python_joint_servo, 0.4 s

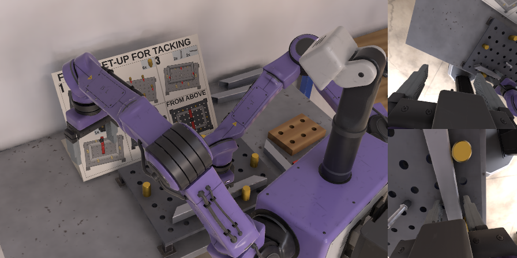R joints 111 18 58 114 80 70 -5, 379 -22 78, 0 0 -100, -96 29 0, 44. L joints 161 18 13 85 8 -95 40, 519 275 376, 0 0 -100, 0 -100 0, 94. Torso joints 748. Base. Camera -244 767 1226, 50 -55 -66, -72 -69 3
right.servo_j([1.943, 0.311, 1.012, 1.997, 1.404, 1.225, -0.081])
right.gripper.move(0.044)
left.servo_j([2.809, 0.309, 0.225, 1.487, 0.136, -1.666, 0.693])
left.gripper.move(0.094)
torso.move(0.748)
base.move(0.000, 0.000, 0.000)

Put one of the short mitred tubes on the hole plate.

right.servo_j([2.066, 0.437, 1.058, 2.092, 1.472, 1.321, -0.038])
left.servo_j([2.810, 0.308, 0.226, 1.487, 0.137, -1.667, 0.694])
base.move(0.000, 0.000, 0.001)
